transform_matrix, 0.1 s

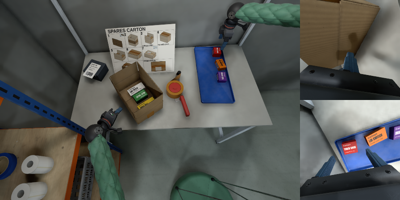R 846 -621 112, 0 0 -100, -78 62 0, 95. L 797 176 86, 48 -71 -52, -3 58 -81, 0. Base. Camera 414 157 845, 40 -19 -90, -52 -85 -6
right matrix: -0.620 -0.784 -0.001 0.846 -0.784 0.620 0.005 -0.621 -0.003 0.003 -1.000 0.112; gripper: 0.095
left matrix: -0.877 -0.027 0.479 0.797 -0.403 0.583 -0.706 0.176 -0.260 -0.812 -0.522 0.086; gripper: 0.000
base: 0.000 0.000 0.000

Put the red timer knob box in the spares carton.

right matrix: -0.622 -0.783 0.003 0.846 -0.783 0.622 0.000 -0.622 -0.002 -0.003 -1.000 0.089
left matrix: -0.877 -0.027 0.479 0.796 -0.403 0.582 -0.706 0.177 -0.260 -0.813 -0.521 0.086
